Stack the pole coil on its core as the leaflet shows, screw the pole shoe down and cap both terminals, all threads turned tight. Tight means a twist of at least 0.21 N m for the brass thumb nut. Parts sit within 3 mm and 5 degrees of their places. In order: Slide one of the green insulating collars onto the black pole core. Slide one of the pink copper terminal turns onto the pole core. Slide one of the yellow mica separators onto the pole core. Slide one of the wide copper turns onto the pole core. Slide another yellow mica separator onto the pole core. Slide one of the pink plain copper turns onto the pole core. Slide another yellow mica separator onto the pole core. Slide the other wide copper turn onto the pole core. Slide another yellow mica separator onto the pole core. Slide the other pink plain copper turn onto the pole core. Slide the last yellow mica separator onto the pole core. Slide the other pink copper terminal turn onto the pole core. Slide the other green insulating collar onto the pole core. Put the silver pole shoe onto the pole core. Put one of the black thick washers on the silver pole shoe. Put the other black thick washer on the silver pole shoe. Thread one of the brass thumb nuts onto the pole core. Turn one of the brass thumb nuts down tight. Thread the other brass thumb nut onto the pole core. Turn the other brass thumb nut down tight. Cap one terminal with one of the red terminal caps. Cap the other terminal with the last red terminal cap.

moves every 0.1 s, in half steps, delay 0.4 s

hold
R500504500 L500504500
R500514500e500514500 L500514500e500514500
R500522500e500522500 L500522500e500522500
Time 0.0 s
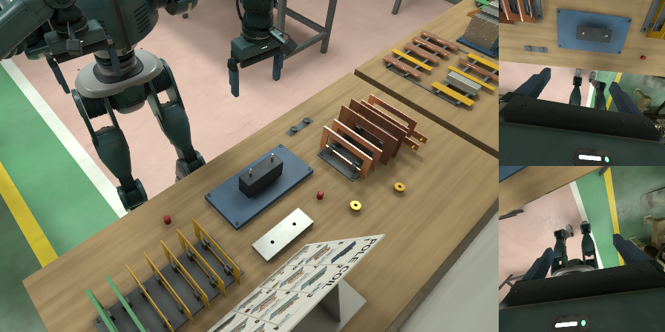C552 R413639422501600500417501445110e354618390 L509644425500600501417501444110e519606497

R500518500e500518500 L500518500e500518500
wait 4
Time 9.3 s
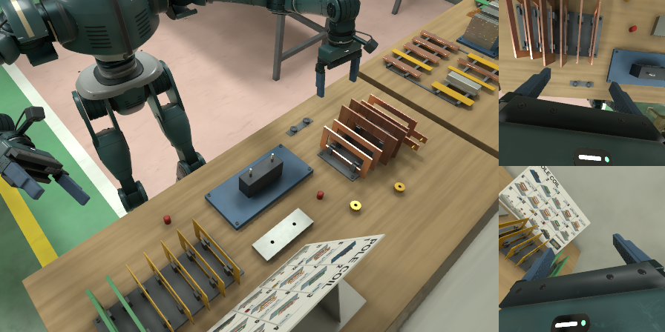C552 R417640334570525433473422443110e313641404 L566666450510599486417501444110e530638522

R426546497556540493500e499504502
R434542506551536493500
R443538514545532497500
R450528518539528497500
R459522520535524496500
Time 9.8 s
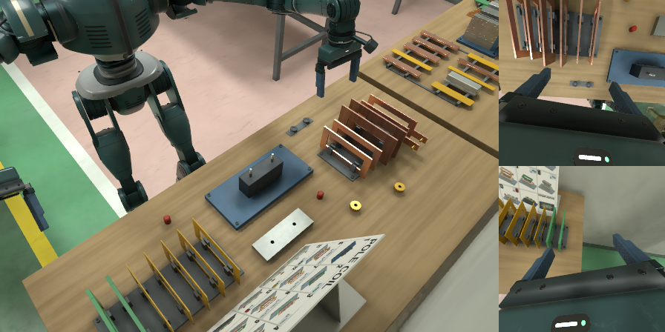C552 R393655325542562434438467429110e312641405 L566666450510599486417501444110e530638522

R467518519530520496500
R474514518524516500500
R480508514518512500500
R488504511513506498500
R493502505507504498500
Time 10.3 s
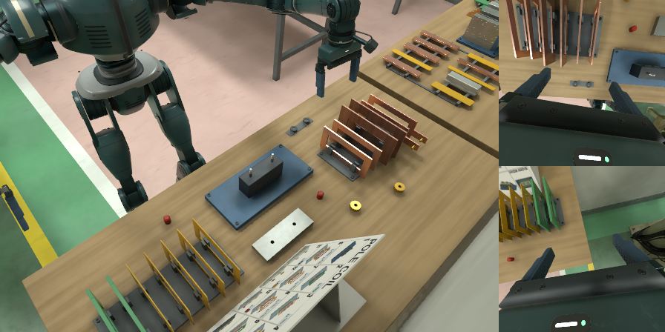C552 R381663330531582451421494440110e311640406 L566666450510599486417501444110e530638522

R497502503
hold
hold
hold
B503502502
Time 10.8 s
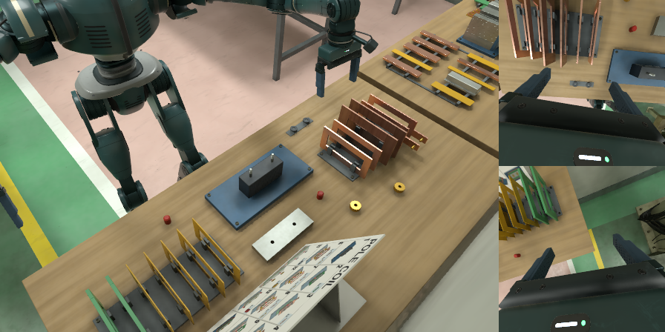C552 R377665333529586458417501445110e310640406 L566666450510599486417501444110e530638522

B512508508
B524517516
B535525523
R507502498500500503500 B542529527
B543530528
B539528526
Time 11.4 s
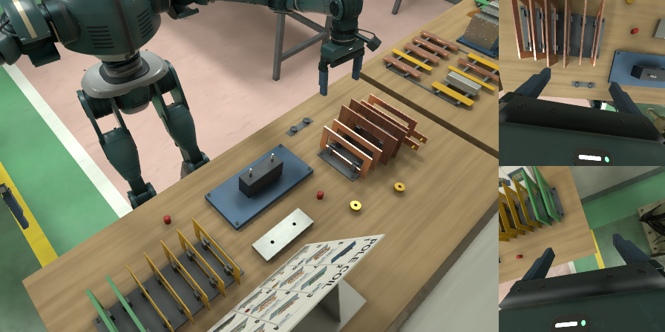C552 R386665330530586459418501443110e318640402 L572665452511598487418501442110e535638523

B532523521
B521515514
hold
hold
hold
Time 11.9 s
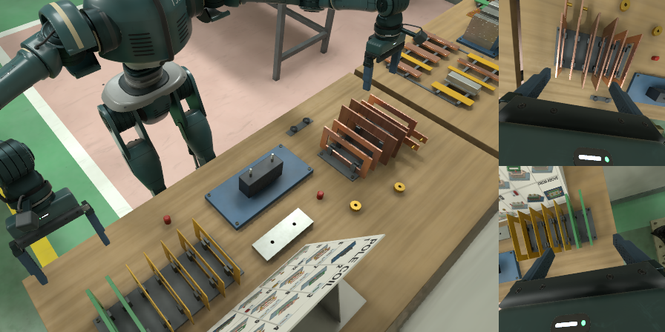C552 R430665321533586462424500435110e354640385 L603666461512599488424501435110e558638527

hold
hold
hold
hold
E499502
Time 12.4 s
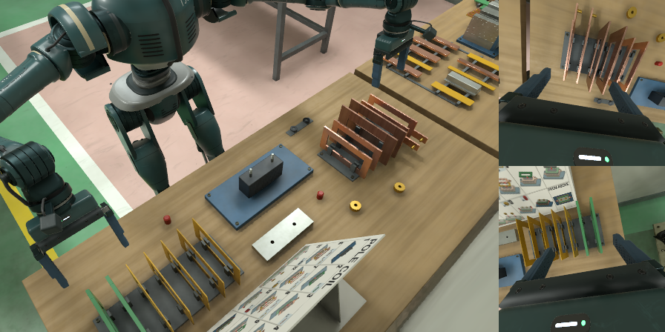C552 R433665321533586462425500434110e357640384 L605666462512599488425501434110e560638528

E489513
E477530
E470538
E477530
hold
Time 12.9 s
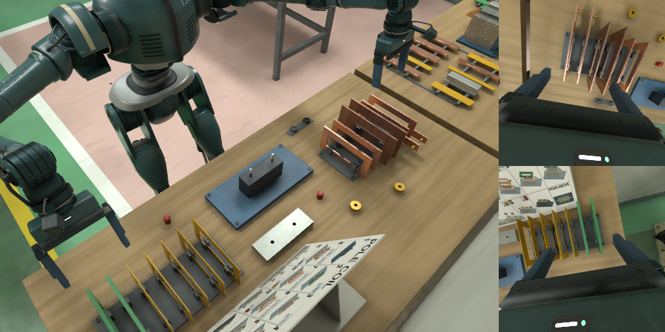C552 R433665321533586462425500434110e358640384 L605666462512599488425501434110e560638528

hold
hold
hold
hold
hold
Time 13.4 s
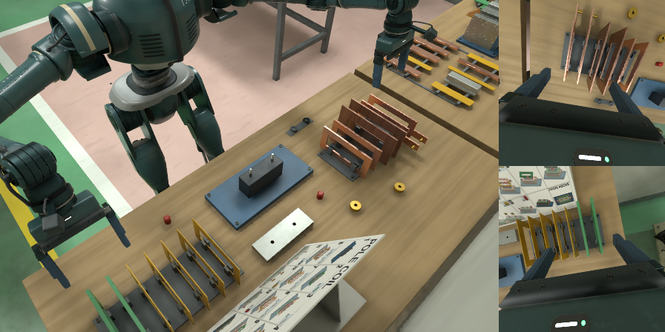C552 R433665321533586462425500434110e358640384 L605666462512599488425501434110e560638528

R504514495500500500460 L504516495500500500460
R509534489500500500460 L508534488500500500460
R519562479500500500460 L516562476500500500460
R522584472500500500460 L522584469500500500460
R521590473500500500460 L522592472500500500460
R516580479500500500460 L517582480500500500460
R509546489498500499460 L511548491500500500460
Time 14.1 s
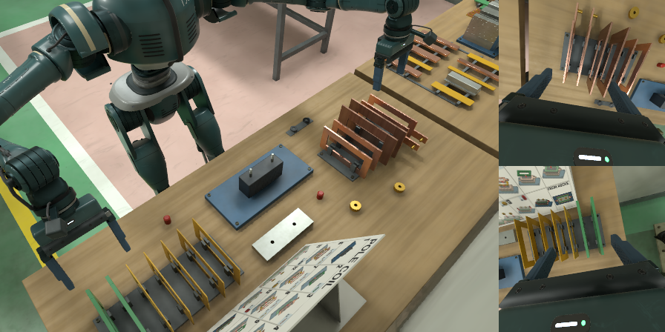C552 R435672318533586462425500434089e359642383 L607673459512599488425501434092e560641526

R503516497498500499466 L503514497498500499460
R500500500500500500500 L500500500
hold
R500500500
hold
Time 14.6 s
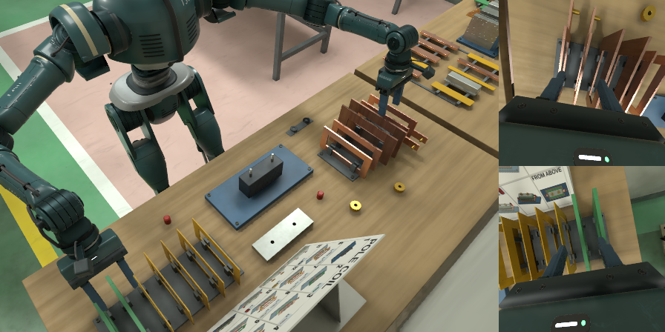C552 R439688314534586462425501434049e363647382 L611690455511599488425501434052e559647520

hold
hold
R507516492
R512530486
R513536485
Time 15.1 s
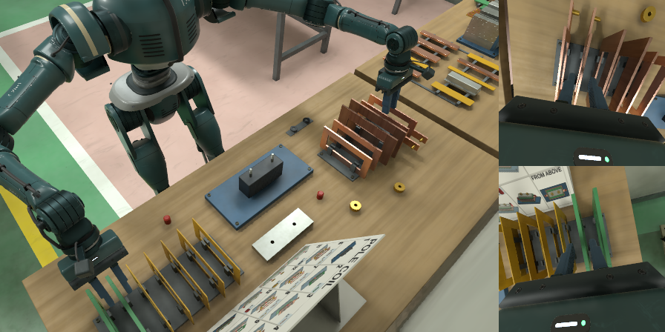C552 R439688314534586462425501434028e363647382 L610690455512599488425501434026e559647521

R511528488499500502472
R508520491
R504512495
R501506498
hold
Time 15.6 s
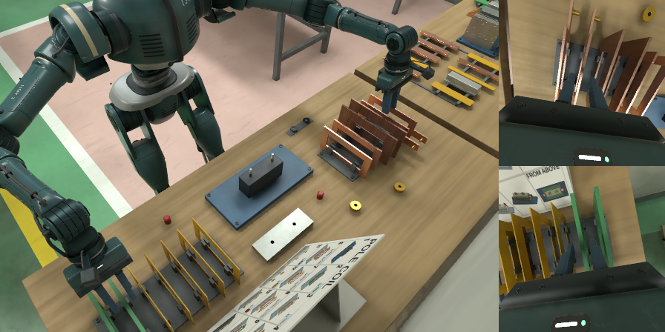C552 R441694311533586462425501434028e367650381 L610690455512599488425501434026e559647521

hold
hold
hold
R501492498
R501482498
R501462498
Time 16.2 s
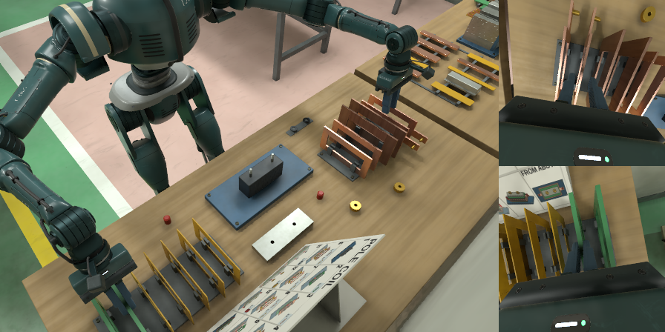C552 R442696310533586462425500434007e368651381 L610689455512599488425501434026e559647521

R500442500
R499420502
R500408503498500499500e500470494
R509408514493496499500e494470498
R520418528484488500500
R539446556470478503500
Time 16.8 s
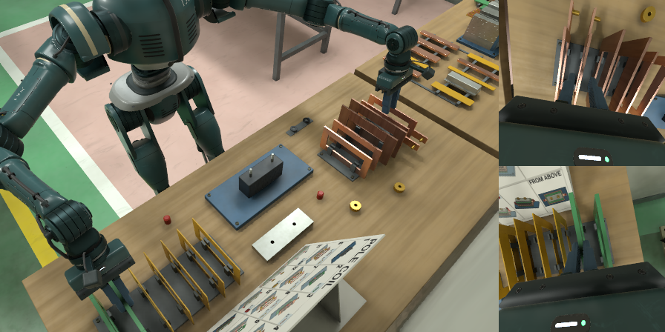C552 R442684310533587462425500434007e369648380 L610690455512599488425501434026e559647521

R555472580458470503500
R567490596451466502500
R570494602449462503500
R574496610448460505500
R574498613446460503500
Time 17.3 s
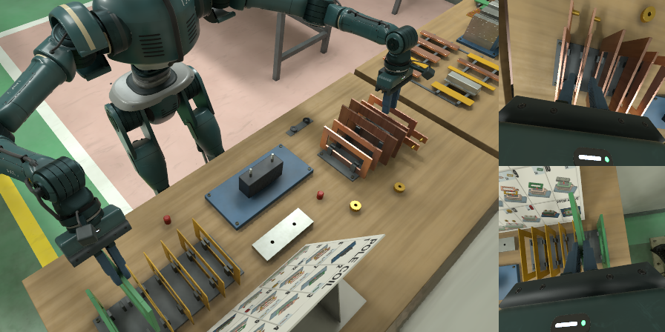C552 R448667319537580452433487427007e364643381 L610690455512599488425501434026e559647521

R575504611446460503500e522528496
R576508607446462503500e536536492
R575514606446462503500e543546493
R572520606448462502500e547556498
R569526606449464503500e551560502
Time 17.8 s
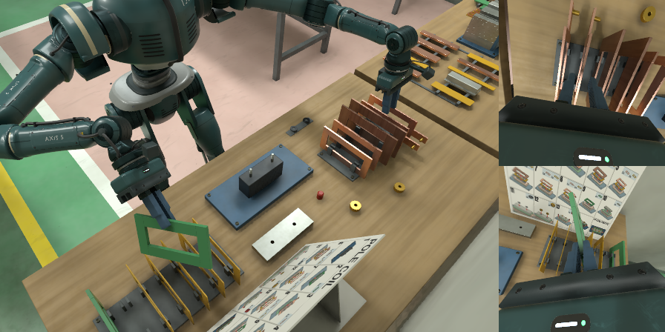C552 R468666348556552435461447425007e364648382 L610690455512599488425501434026e559647521

R569532609449464503500e557562508
R571536610449464503500e559562512
R569538609449464503500e559556515
R566538609449464503500e559546515
R562542608451466502500e558540516
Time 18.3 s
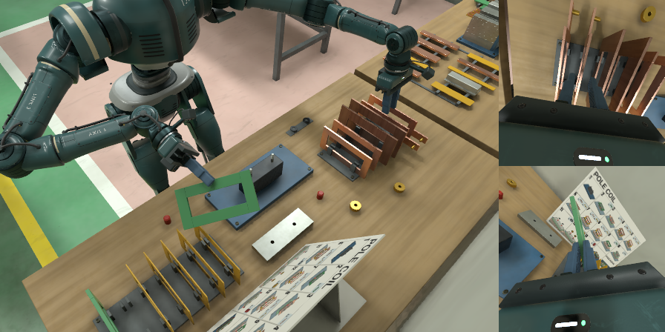C552 R487672378577523440487414450007e378663382 L610689455512599488425501434026e559647521

R548550582463474502500e545536518
R532558552476482503500e527530518
R514552523489492501500e509522514
R503538505
R498524499500500500500
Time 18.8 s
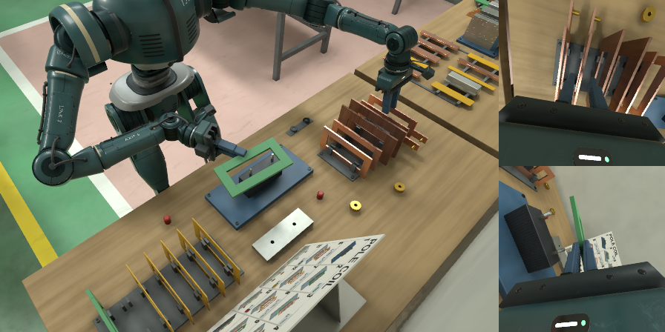C552 R505683407593502463499400492007e393676387 L611689455512599488425501434026e559647521

R498514499
R498508499
R498504499
hold
hold
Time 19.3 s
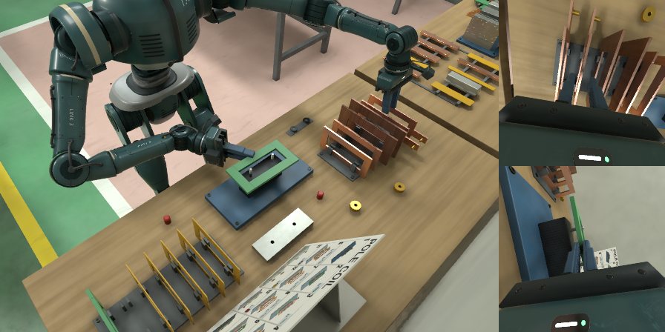C552 R508695412595500468500400499007e394680389 L610690455512599488425501434026e559647521

R500500500
hold
R500500500498500499500 L500502500
R499500504498496499500 L498518499
R496500507498492499500 L498534499
R498500506 L498536499
R499502504500496500500 L500530500500500500474
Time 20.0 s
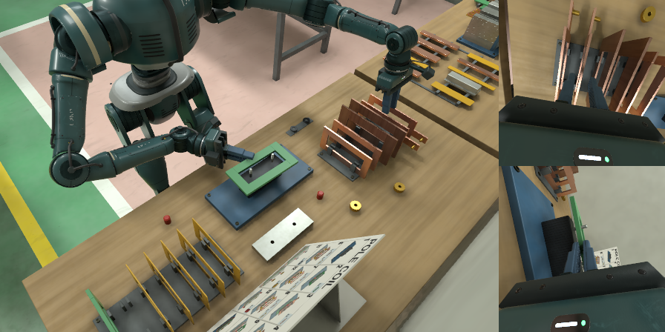C552 R508695411595500468500400500007e394681390 L610690455512599488425501434026e559647521

R500504503 L500522500
R500504500 L500514500
R500508500498500499500 L500506500
R500510500
R500512500
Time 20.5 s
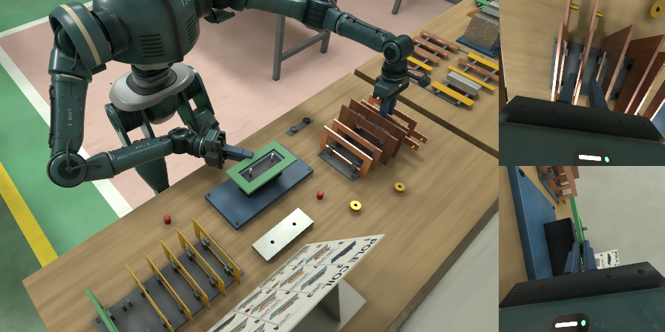C552 R507696413596500472500400500007e393680389 L610698454512599488425501434015e558650521

R500510500
R500512500
R500510500
R500510500
hold
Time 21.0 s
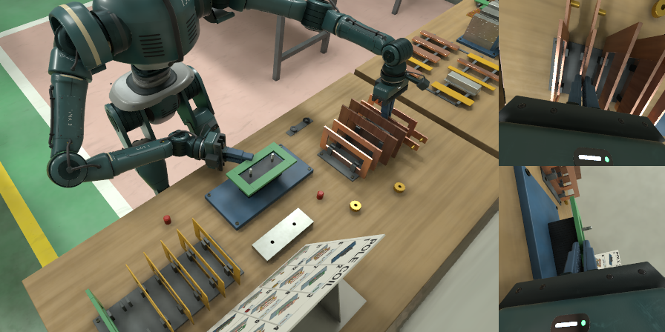C552 R507699413596500472500400500007e393681390 L610698454512599488425501434005e558650521

hold
hold
R501504498503500503500 L500494500
R501512498505500507500 L498482499
R501518498505500510500 L498462499
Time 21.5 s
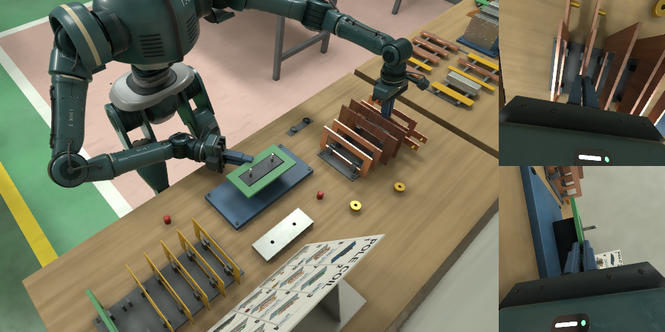C552 R507701413596500472500400500007e393682391 L610698454512599488425501434005e558650521

R501524498508500512533 L500442497
R501518498508500509500 L500422500e507464498
R501508498 L500404500e507456495
L500392500e504454490
L494392498497498500500e502456489
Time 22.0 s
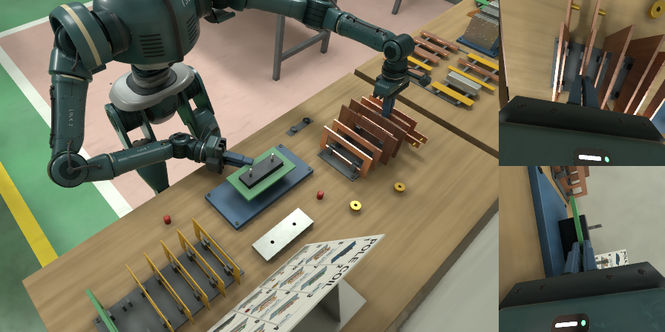C552 R507704413596508473507400496011e392681390 L610692455512599488425501434005e558648520

R497500500 L480408490490494499500e503470503
R496498505 L462432483482488500500e504486522
R484496518 L440464471472480502500
R472492529502502501482e489502504 L421490462460472502500
R463484521511510499500e483502504 L402514457454468504500
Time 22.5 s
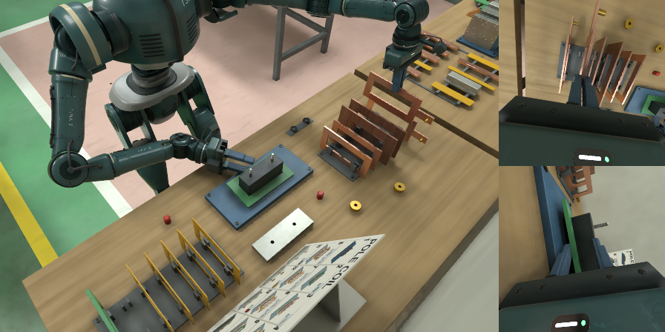C552 R507705412596510473509401494040e393681390 L607664453512598483427497432005e560637519

R458472503523518499500e478502504 L392524453448466505500
R458458466540530498500e474496499 L388530449448464505500
R462446432552542495500e481490494 L388530449448464505500
R465446416558548495500e489486491 L388530449445464505500
R468454416559550496500e496484489 L388530452445464505500
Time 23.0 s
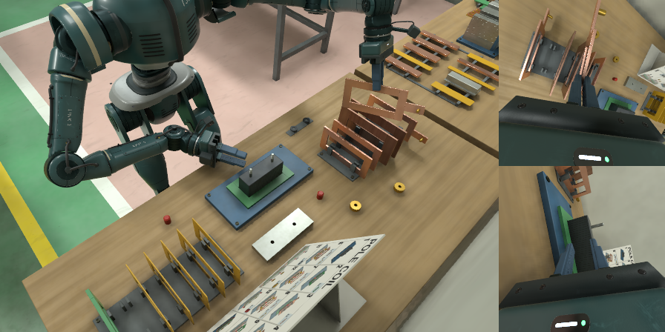C552 R500702416594513467508401485022e389682391 L586665443519587454446470421005e558646536

R472466414559548496500e502482489 L389528453448466505500
R475478411558546498500 L394524454448468505500
R479488409556546496500 L398524455448468505500
R480494413555546498500 L400522460449466503500
R482496415555546498500 L400522462449466503500
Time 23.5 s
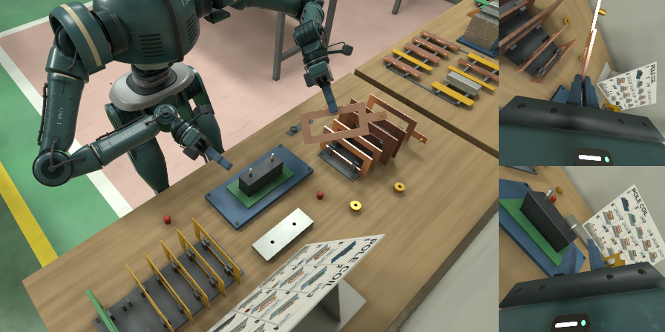C552 R490689393572537442484427434022e386678388 L554674428540554426477428435005e554660540

R482498412556546496500 L400522462449466503500e386610426
R482500412558546495500 L399524464449466503500e379590428
R482498412559548496500 L396524464448466502500e374570429
R484504422555542498500 L415532473456472501500e396544448
R489512434545536497500 L442542484470484500500e432524472
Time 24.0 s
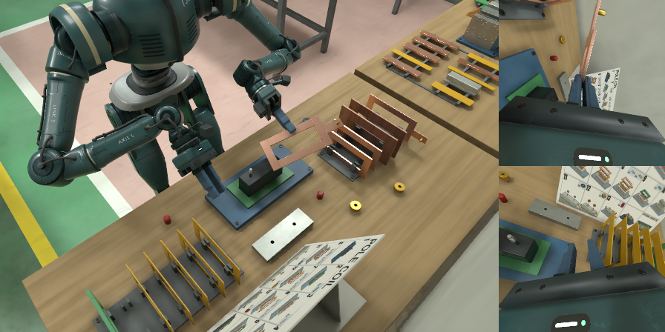C552 R485687371550565442453464419022e389674385 L529681419562524425495406467005e531693521

R492512455528524498500 L470546492484492500500e464512492
R496506483511510499500 L490538499e487506502
L499524502
L502514501
R500500500 L501506498
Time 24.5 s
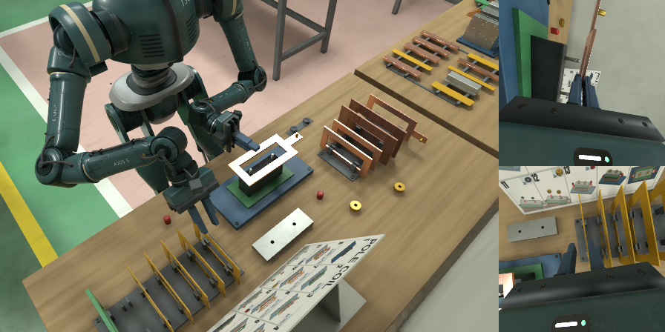C552 R482689351534586462425500433022e395671383 L510692412577502437502400499005e507705509

L500504500497500497500
hold
hold
L500498500500500497500
hold
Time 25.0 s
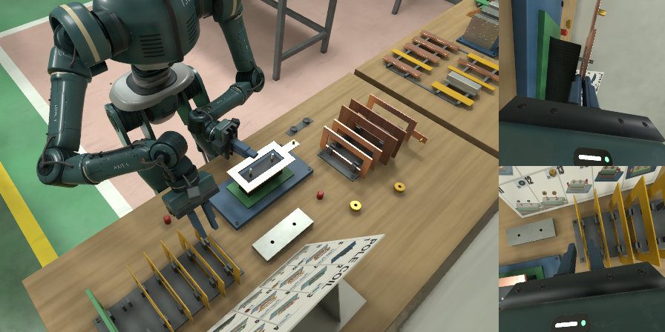C552 R482689351534586462425501434022e395671383 L510696412577501437501400500005e507705510

R501502498
R505516491 L501498498497498497500
R510530485 L501500498
R512534484 L500504497497498497500
R511528488500500500478 L500508500
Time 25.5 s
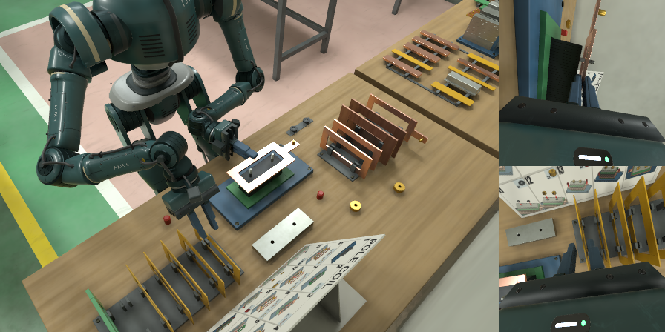C552 R482690350534586462425501434022e395671383 L510697412577501437501400499005e507705510

R507518492 L499510502
R504510495 L499512502
L500512500e486506509
R500502500 L500508500e480508514
L500502500e486506509
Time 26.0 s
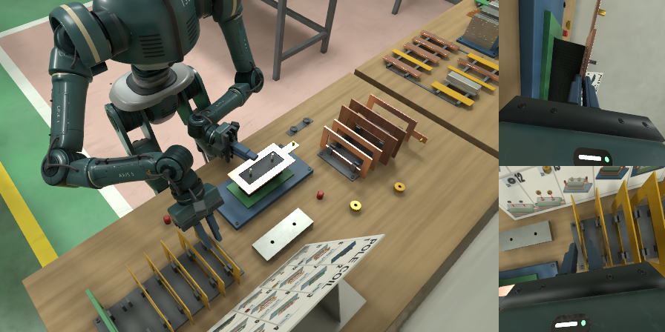C552 R484697347534586462425501434009e397673384 L510699412578500438500400501005e506705510

L500500500
hold
hold
R500494500 L500502500502500501500
R500484500 L500508500505500504500
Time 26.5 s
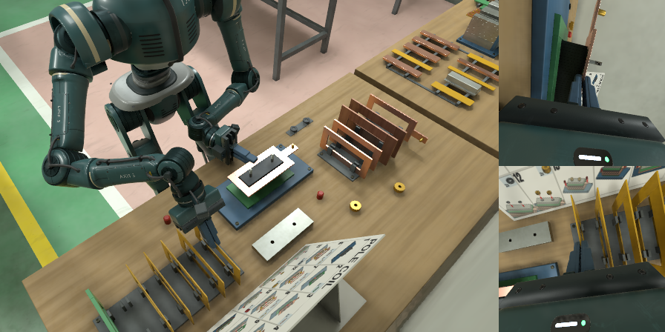C552 R485697347534586462425501434001e397673385 L510701412578500438500400501005e503707512

R500468500 L500516500509500505500
R500454500 L500520500511500509526
R500436503497498500500e509470484 L500514500508500507500
R503426508492494501500 L500508500
R512450532472480502500
R520484555452466503500 L499500502500500500500
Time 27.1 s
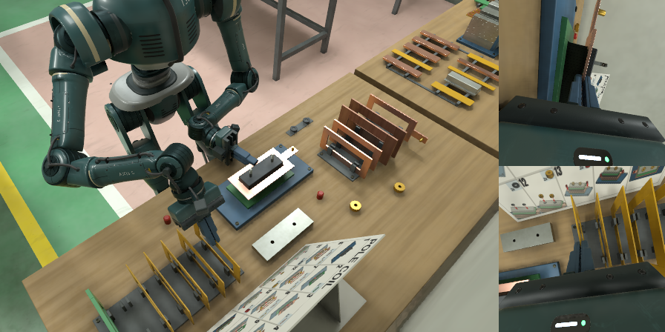C552 R485689347534586462425500434001e398671383 L510705412578509438507400494016e502707512

R527502569442460505500 L495498506
R530502572439458505500 L489496512
R530504575438456504500 L481490528501502498500
R529504576439456502500 L476482543505504497494
R529504579441456504500 L500462545517510496500e531496538
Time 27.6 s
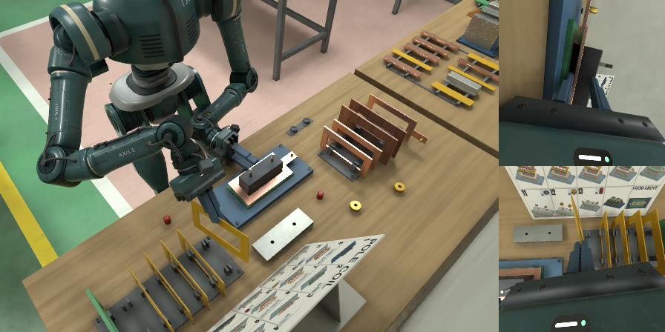C552 R488681357542572445441476423001e396669382 L510705412578510438507401492031e501707513

R531504580439456505500 L535442542531518492500e565484541
R532506582439456505500 L562426539540526490500e586470539
R531506583439456502500 L570418538545530489500e600458532
R529506585439456502500 L577424536546530487500e607442527
R528506586438456504500 L584438532549532487500e611426528
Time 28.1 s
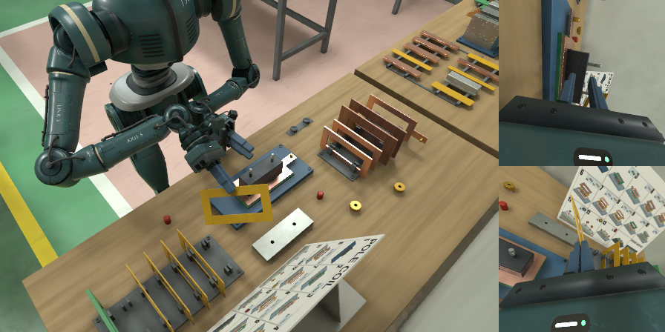C552 R497682378566538435475430433001e393673385 L510697422573516433503402479025e507706521

R529508585441458504500 L591454530549534487500e610406541
R526514582444460504500 L597466529552534487500e604392552
R518528561458470503500 L604482527554536487500
R511544536475482502500 L611494526557536486500
R507546517489490501500 L616502525557536486500
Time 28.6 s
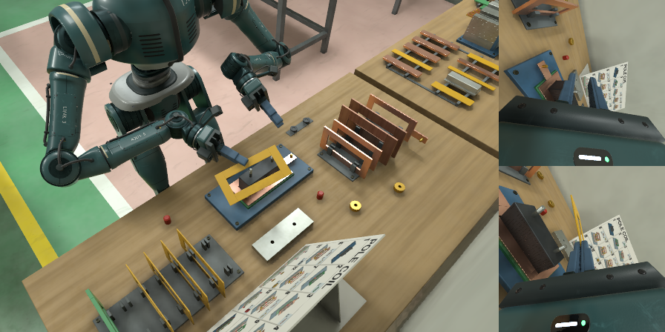C552 R505684402589508454497403477001e393676387 L532679432555540427480421442025e537688531

R503534505 L619506525556538488500
R500524500 L621508526556538488500
R501514498 L618508529557538486500
R501508498 L608516526553534488500
R500506500 L591526521545530489500
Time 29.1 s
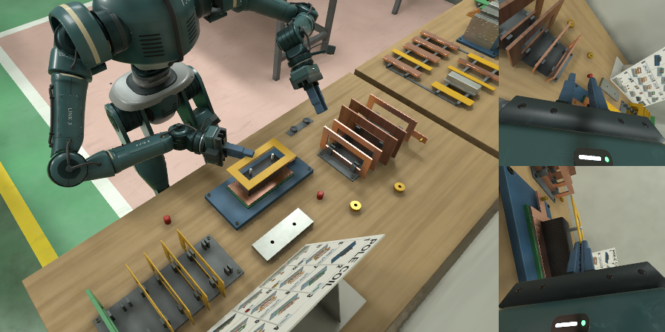C552 R508695412595500469500400500001e394679389 L566677440538572442445467423025e553662543

L555540514526518491500
L519546506510506495500
L502534501
L498512499500500500500
hold
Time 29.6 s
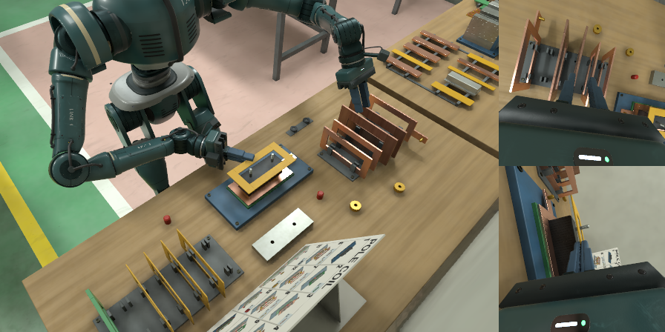C552 R508697411595501469501400500001e394680390 L589682445533587463426500433025e556655537

hold
L500500500
hold
Re504496495 L503508497
R498504499 L509524489
R498506499 L512534484
R500510500 L512532486
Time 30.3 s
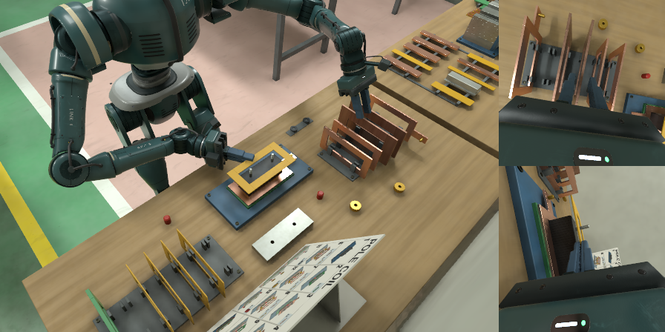C552 R508696412595501469501400500001e394680390 L589686445533587463425501434025e556656537

R500512500 L509524489500500500475
R500512500 L507516492
R500512500 L503508497
R499512502
R500510500 L500502500
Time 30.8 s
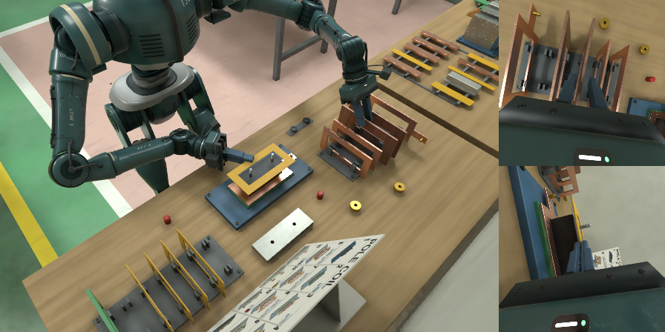C552 R508698411595501469500400500001e394680390 L592693442533587463425501434020e555659534

hold
hold
R500500500
hold
R500502500 L500498500
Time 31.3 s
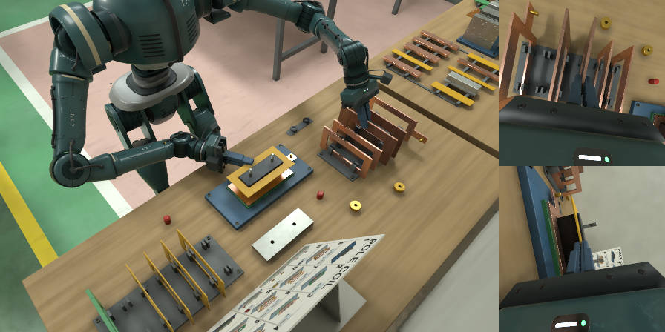C552 R508701411595501469500400500001e394681390 L592694441533587463425501434005e555660534

R500508500502500504500 L500490500
R500514500506500508500 L500474500
R500518500509500511500 L501452498
R500518500508502509517 L500428497
R500510500505500507500 L497408500e511464494
R500504500 L493400499497502495500
R499500502 L487402497498506487500
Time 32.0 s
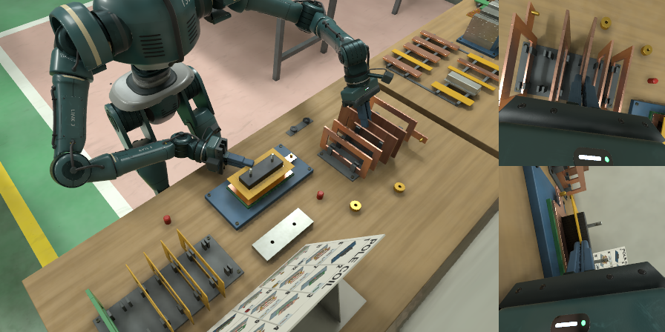C552 R508704411595507469506400495001e394681390 L592690441533587464425501434005e556658533

R489500512 L467426489499516477500
R478496526 L442452478498526463500
R466488523506506500504e485504502 L419478471495534451500
R457478507517514499500e479500500 L407490466494542444500
R453464475531526498500e470494498 L401496464496544441500
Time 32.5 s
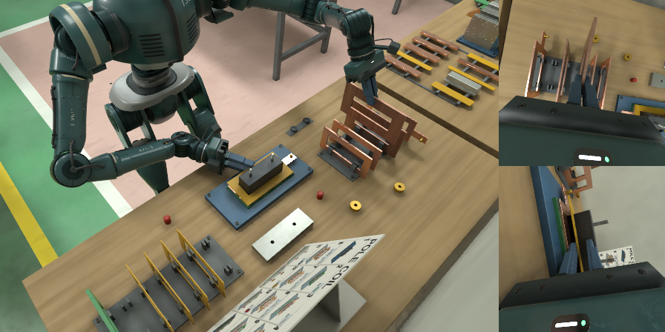C552 R507705412594511469509401493018e394681390 L589668440538584461422507438005e558650531

R451448438546538496500e467484492 L398500461498544439500
R452444412556546494500e469476486 L396504461496544441500
R454452407558548495500 L396512461496544441500
R459460405559548496500 L393520461495544439500
R461470402561548495500 L393528461495544439500e484542478
